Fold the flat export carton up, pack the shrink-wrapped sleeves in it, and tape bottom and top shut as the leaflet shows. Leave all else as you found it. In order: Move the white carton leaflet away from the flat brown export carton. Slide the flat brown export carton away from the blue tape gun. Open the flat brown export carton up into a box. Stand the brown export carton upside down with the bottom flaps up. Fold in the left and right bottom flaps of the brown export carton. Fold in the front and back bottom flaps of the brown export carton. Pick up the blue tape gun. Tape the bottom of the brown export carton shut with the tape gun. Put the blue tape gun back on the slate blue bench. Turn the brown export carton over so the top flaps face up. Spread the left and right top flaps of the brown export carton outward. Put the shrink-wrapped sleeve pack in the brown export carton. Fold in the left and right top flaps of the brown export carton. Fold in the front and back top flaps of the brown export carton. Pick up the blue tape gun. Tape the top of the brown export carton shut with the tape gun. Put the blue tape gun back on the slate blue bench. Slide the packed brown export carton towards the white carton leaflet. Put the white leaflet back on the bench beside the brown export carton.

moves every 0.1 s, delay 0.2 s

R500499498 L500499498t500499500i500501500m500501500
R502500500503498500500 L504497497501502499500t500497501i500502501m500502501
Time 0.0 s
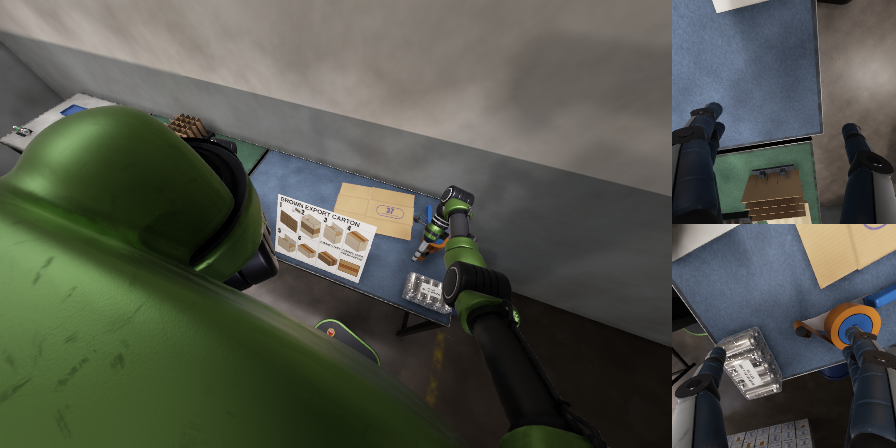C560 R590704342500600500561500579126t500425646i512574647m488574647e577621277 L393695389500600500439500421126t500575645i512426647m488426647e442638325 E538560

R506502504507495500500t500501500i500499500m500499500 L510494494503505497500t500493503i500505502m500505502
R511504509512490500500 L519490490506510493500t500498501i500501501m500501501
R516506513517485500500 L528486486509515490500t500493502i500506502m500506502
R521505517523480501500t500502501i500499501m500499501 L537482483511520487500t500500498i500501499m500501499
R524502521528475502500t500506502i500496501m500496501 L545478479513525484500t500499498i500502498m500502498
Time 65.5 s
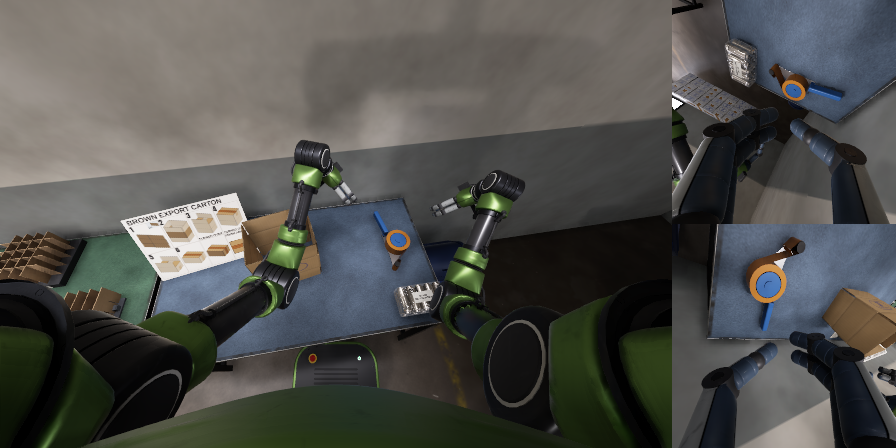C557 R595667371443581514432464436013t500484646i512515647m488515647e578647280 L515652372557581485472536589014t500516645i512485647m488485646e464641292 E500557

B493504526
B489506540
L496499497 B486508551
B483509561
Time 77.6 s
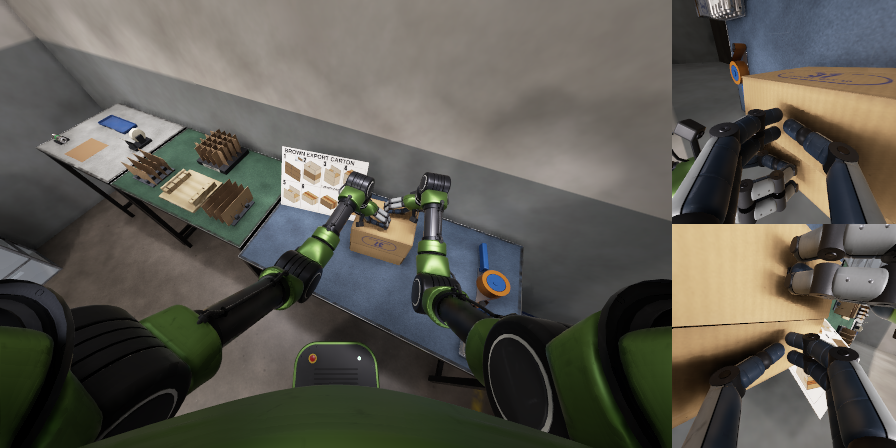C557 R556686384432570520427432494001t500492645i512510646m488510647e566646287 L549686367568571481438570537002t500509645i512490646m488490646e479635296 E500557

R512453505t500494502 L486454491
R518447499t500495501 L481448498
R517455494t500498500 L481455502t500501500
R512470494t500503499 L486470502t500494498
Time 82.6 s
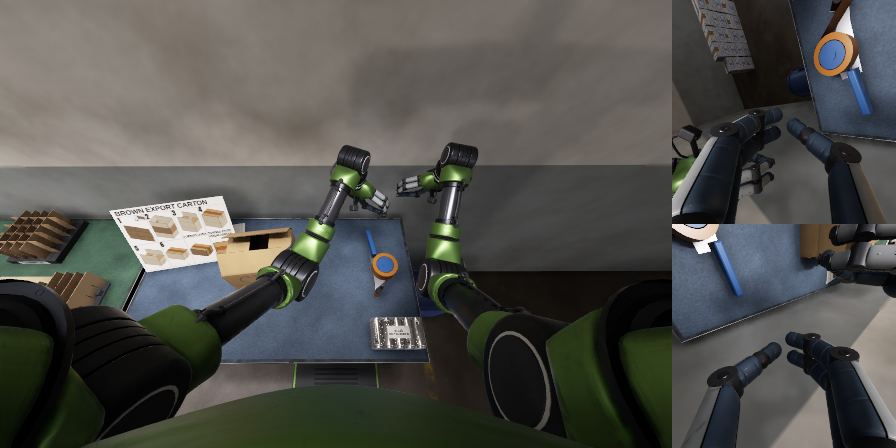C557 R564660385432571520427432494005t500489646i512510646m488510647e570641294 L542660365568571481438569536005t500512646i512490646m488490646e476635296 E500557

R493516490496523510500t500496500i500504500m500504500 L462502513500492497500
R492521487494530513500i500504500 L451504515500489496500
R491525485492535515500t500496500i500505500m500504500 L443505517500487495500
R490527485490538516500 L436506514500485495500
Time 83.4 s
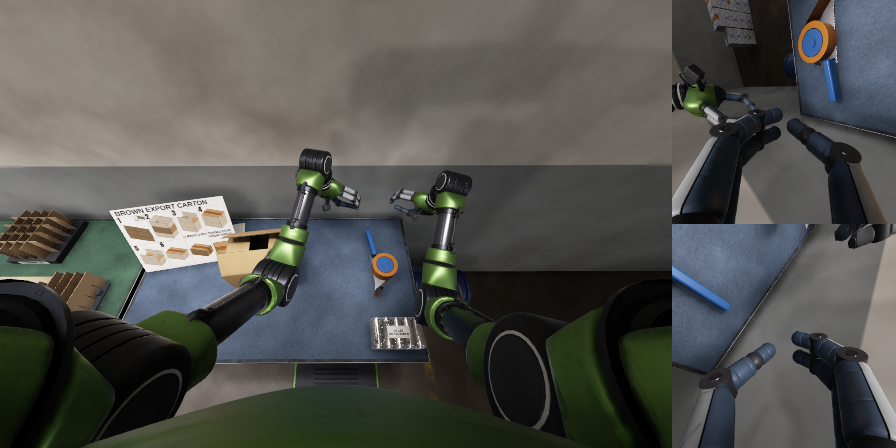C557 R559672380438559552458419542020t500481646i512518646m488518647e566651276 L514662374576565497437574521005t500512646i512490646m488490646e460643292 E500557

R489527486483539513500t500496500i500504500m500504500 L433503501501484494500
R488527486482539513500t500496500i500504500m500504500 L432502498501484495500
R489526485481539512500t500497500i500504500m500504500 L432501495501484495500
R489526485480538511500t500496500i500504500m500504500 L432499491501484495500
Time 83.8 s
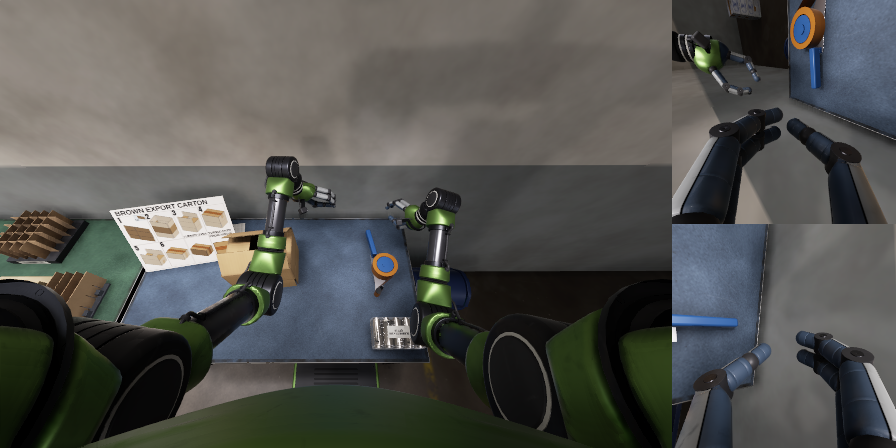C557 R556681376455561565494425566030t500476646i512523646m488522647e563654267 L493663376579560512439579510005t500512646i512490646m488490646e451647286 E500557

R489526486479538511500i500504500m500504500 L434499488502483494500
R490526487478537510500t500496500i500504500m500504500 L435499484502483494500
R490525487477537510500t500497500i500504500m500504500 L437500481502482494500
R490525488476536509500t500496500i500504500m500504500 L438499478502482495500
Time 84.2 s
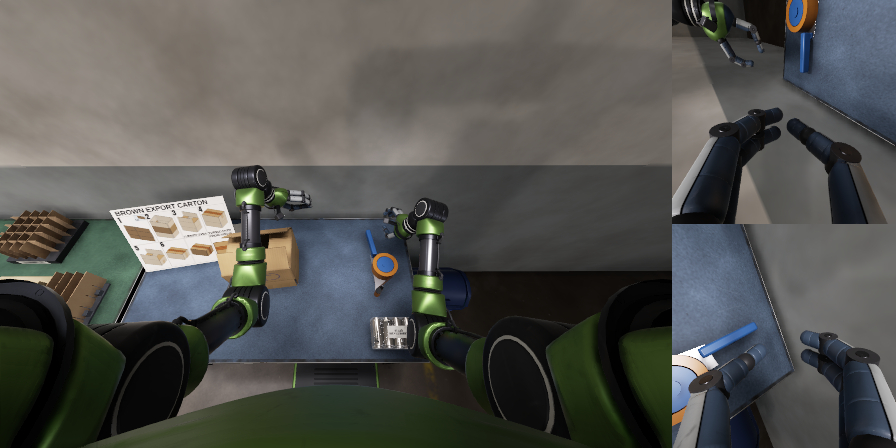C557 R553690372475571566534443575039t500471646i512527646m488527647e561655264 L471663374579555527443582501005t500512646i512490646m488490646e444651277 E500557

R491525489475536508500t500496500i500504500m500504500 L439498475502482495500
R491525490474535507500t500496500i500504500m500504500 L440496471503482495500
R492525491473535507500t500496500m500504500 L441495469503481494500
R491525491472534506500t500496500i500504500m500504500 L444494465504481494500
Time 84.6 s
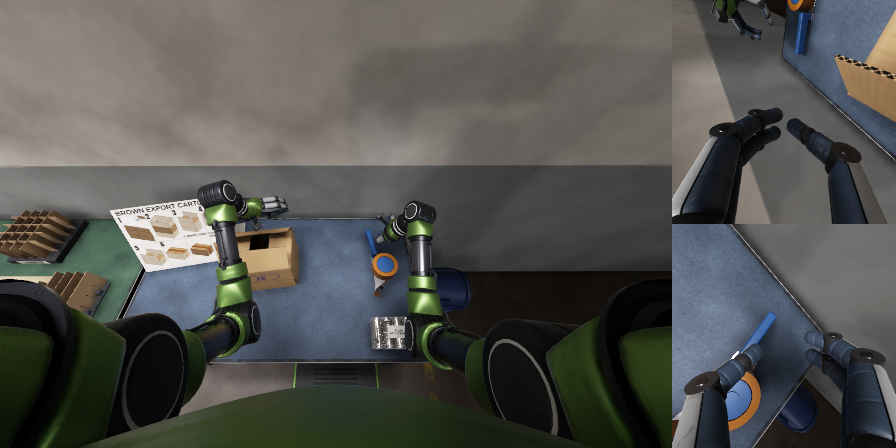C557 R551698368490584554564464568047t500468646i512531646m488531647e561655265 L453663368576550542448585493005t500512646i512490646m488490646e441654269 E500557

R491525490472533506500t500496500i500504500m500504500 L446494464504481495500
R492522491474530505500t500497500i500504500m500504500 L453493463504482495500
R493519492476526504500t500497500i500503500 L459492466503484496500
R495515493481521503500m500502500 L468492471503487497500
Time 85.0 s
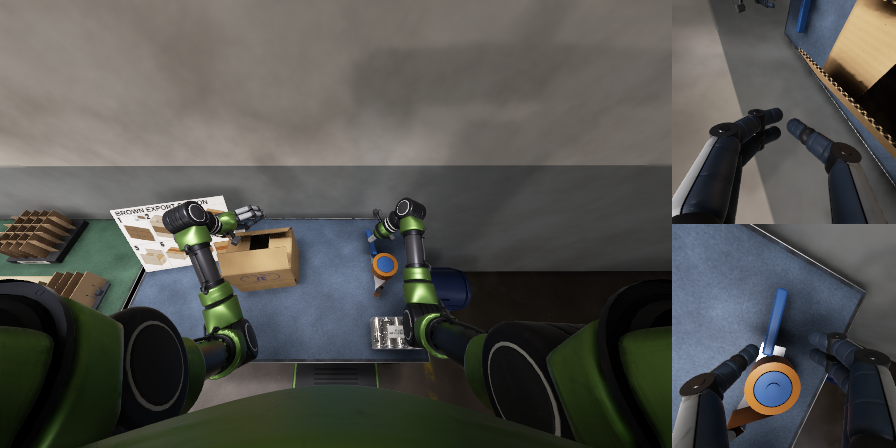C557 R548706365499596528588487546056t500463646i512536646m488536647e560653272 L434661359568543559456589486005t500512646i512490646m488490646e441656258 E500557

R496512495485516502500 L476492477502490498500
R498507496491510501500i500501500 L486495485
L493497492501497499500
hold
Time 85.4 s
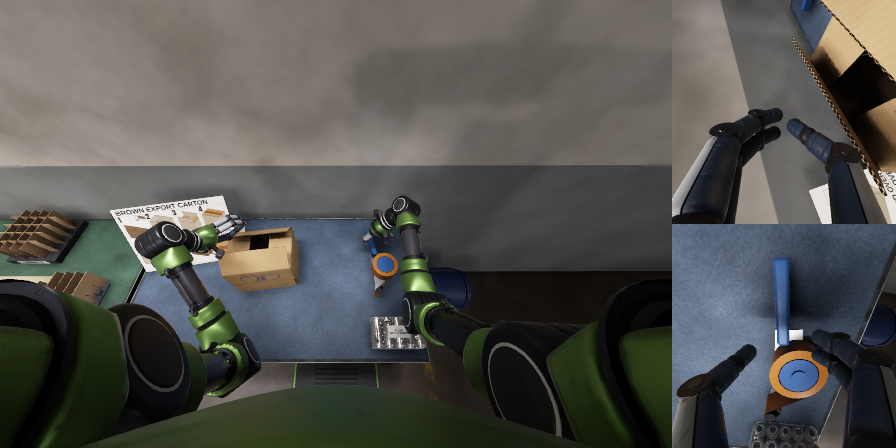C557 R546712363500600504597499523061t500460646i512538646m488538647e560651278 L422659349559538571462591482005t500512646i512490646m488490646e443657250 E500557

L500499498
hold
hold
hold
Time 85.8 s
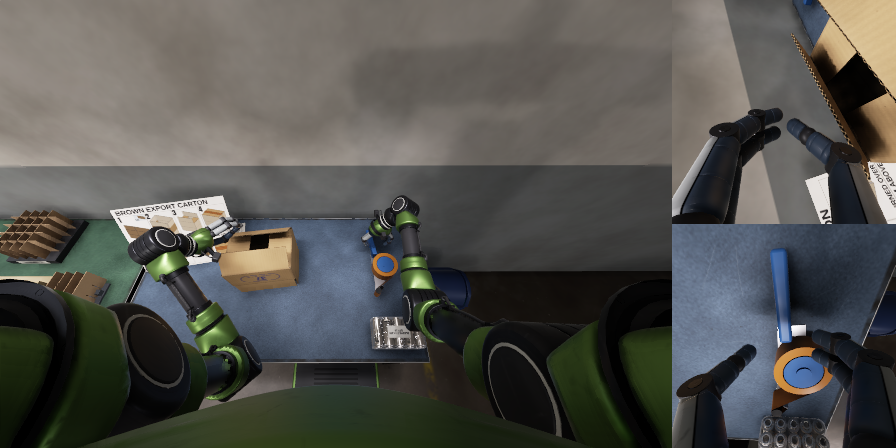C557 R546713362500600500598500519061t500460646i512538646m488538647e560650279 L420658347558537573463591482005t500512646i512490646m488490646e443657249 E500557

R501500500
R502500500 L502499499
hold
hold
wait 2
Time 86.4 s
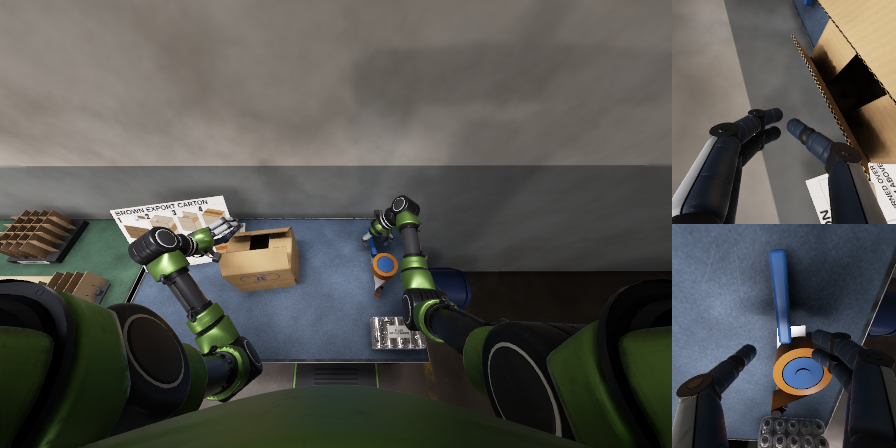C557 R546713362500600500598500519061t500460646i512539646m488538647e560650279 L421658347558537573463591482005t500512646i512490646m488490646e444657248 E500557

R500505498500499500500
R499512498
R499522497t500504499i500497500m500497500
R500530498500499500500t500503500
R501535498t500505500i500496500m500496500
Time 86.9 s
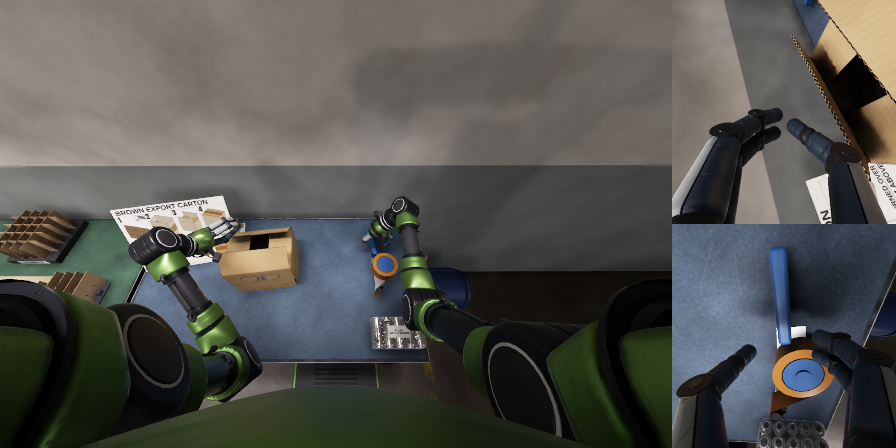C557 R546716362500600500598500520061t500460646i512538646m488538647e560650280 L421658347558537573463591482005t500512646i512490646m488490646e444657248 E500557

R501536498t500511498i500491499m500491499
R500532498t500502500i500499500m500498500
R500525499t500508499i500494499m500493499
R500515499t500497501i500501501m500502501
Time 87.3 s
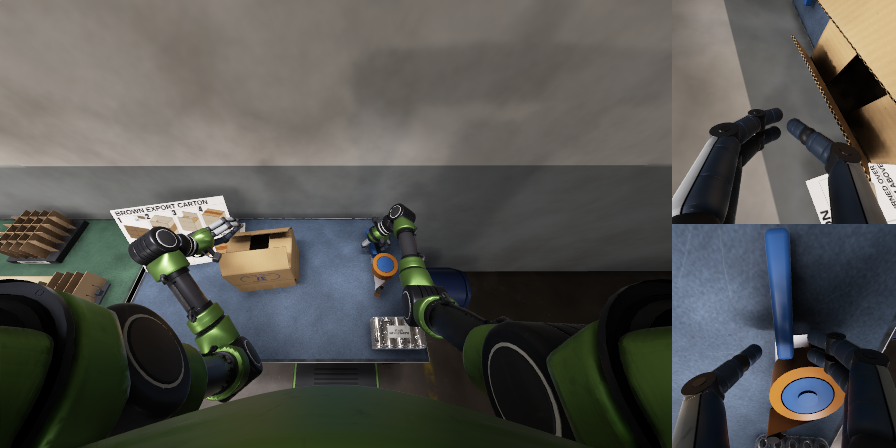C557 R546727362500600500598500520046t500469645i512532646m488532646e560649282 L421658347558537573463591482005t500512646i512490646m488490646e444657248 E500557

R500507499
Rt500495501
Rt500504500i500496500m500495500
Rt500505500i500495500
